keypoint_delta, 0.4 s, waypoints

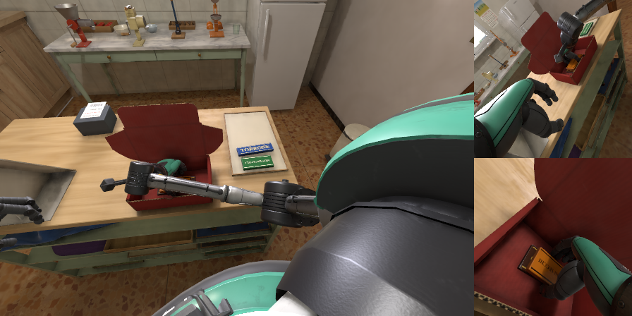R -206 541 338, 17 98 4, -13 -1 99, 65, tips 15 7 124, 21 86 125, 4 86 126, -13 85 121, -28 87 110. L -437 394 128, 6 99 12, -45 13 -88, 36, tips 15 -22 124, 24 -72 126, 6 -72 125, -10 -40 66, -21 -39 60. Base. Head -35 48. Camera 1391, 2 77 64, 100 -2 0

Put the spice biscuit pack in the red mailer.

R500495501500500493499501502t500499500i500501500m500501500r500504501l500503500 L500500500498500496502499504t500500500i500499500m500500500r500500500l500500500 B500500500
